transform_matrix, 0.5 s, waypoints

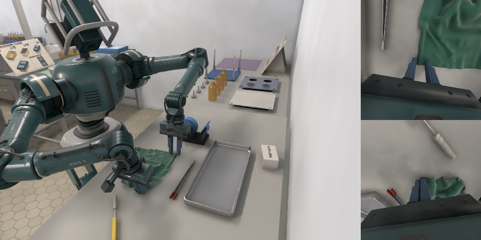R 477 -158 903, -7 24 -97, -96 -27 0, 2. L 423 64 894, 5 -17 -98, -96 -26 0, 23. Base. Camera 933 -485 1440, -57 67 -48, 77 63 -5
right matrix: 0.257 -0.964 -0.066 0.477 -0.934 -0.265 0.241 -0.158 -0.250 0.000 -0.968 0.903; gripper: 0.002
left matrix: 0.260 -0.964 0.049 0.423 -0.949 -0.264 -0.174 0.064 0.180 -0.002 -0.984 0.894; gripper: 0.023
base: 0.000 0.000 0.000

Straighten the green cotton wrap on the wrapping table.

right matrix: 0.256 -0.964 -0.068 0.478 -0.934 -0.264 0.240 -0.158 -0.250 0.002 -0.968 0.903; gripper: 0.003
left matrix: 0.260 -0.964 0.048 0.424 -0.949 -0.264 -0.174 0.064 0.181 0.000 -0.984 0.892; gripper: 0.010
